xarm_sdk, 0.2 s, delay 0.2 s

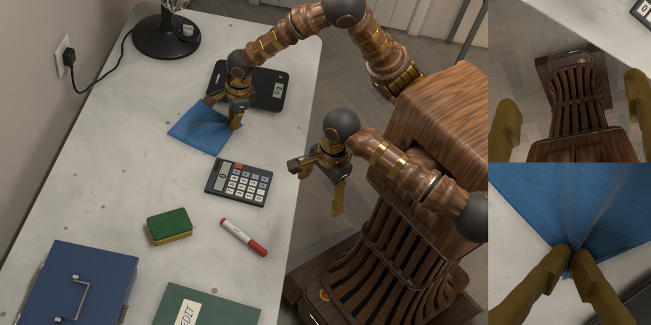R 381 -443 758, 0 0 -100, -34 -94 0, 2. L 426 -62 919, 0 0 -100, 0 -100 0, 100. Camera 1096 444 1965, -42 -48 -77, -82 56 10
right.set_servo_cartesian([381.0, -443.0, 757.6, 179.9, -0.1, -20.0])
right.set_gripper_position(21)
left.set_servo_cartesian([425.6, -61.7, 919.4, -179.8, 0.0, 0.0])
left.set_gripper_position(850)

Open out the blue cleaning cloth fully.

right.set_servo_cartesian([406.2, -432.1, 808.6, 180.0, 0.0, -31.1])
right.set_gripper_position(34)
left.set_servo_cartesian([425.7, -61.8, 919.4, -179.9, 0.0, 0.0])
